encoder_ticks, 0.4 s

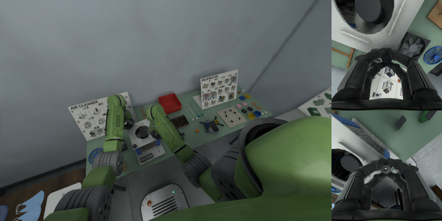R joints -15 -25 70 60 133 131 -80, 447 -100 175, 0 1 -100, -68 -74 0, 1, tips 18 -11 147, 18 6 147, -18 7 148, -18 -7 147. L joints -13 29 13 64 131 132 83, 592 76 175, 0 0 -100, -47 88 0, 0, tips 19 5 147, 18 -7 147, -18 -6 147, -18 6 147. Torso joints 847. Base. Head -21 52. Camera 104 -27 887, 58 -22 -79, -35 -94 0
1881,1760,2843,2728,3556,3541,1134,1,18,-11,147,18,6,147,-18,7,148,-18,-7,147,1895,2377,2190,2771,3543,3555,2992,0,19,5,147,18,-7,147,-18,-6,147,-18,6,147,847,0,0,2048,1814,2636

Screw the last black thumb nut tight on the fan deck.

1882,1794,2772,2788,3526,3584,1662,0,18,18,131,18,-28,122,-18,-32,120,-18,31,120,1895,2355,2244,2729,3555,3538,2445,0,18,-22,130,18,30,121,-18,32,120,-18,-32,120,848,0,0,2048,1814,2636
